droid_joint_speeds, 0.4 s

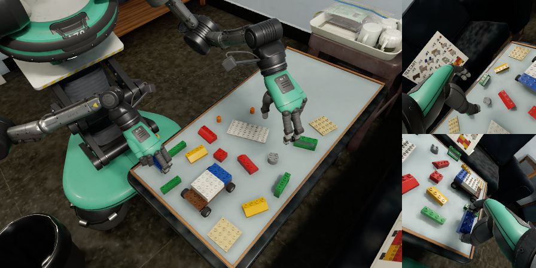R joints 19 19 -60 122 -26 -83 57, 368 18 58, 0 0 -100, 100 7 0, 57, tips 15 13 125, 24 85 125, 6 85 125, -10 40 58, -22 41 53. L joints 34 28 -2 114 32 -83 2, 587 262 186, -1 0 -100, -98 22 1, 78, tips 15 0 124, 23 -94 125, 6 -93 126, -10 -40 66, -22 -40 59. Torso joints 58. Camera 837 -145 699, -54 38 -76, 65 76 -8

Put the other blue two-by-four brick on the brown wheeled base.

[0.13, -0.07, 0.06, 0.07, 0.12, -0.16, -0.12, 0.56, 0.000, 0.000, 0.000, 0.000, 0.000, 0.000, 0.000, 0.000, 0.000, 0.000, 0.000, 0.000, -0.001, 0.002, -0.004, 0.00, 0.00, 0.00, 0.00, 0.00, 0.00, 0.00, 0.19, 0.000, 0.000, 0.000, 0.000, 0.000, 0.000, 0.000, 0.000, 0.000, 0.000, 0.000, 0.000, 0.000, 0.000, 0.000, 0.000]
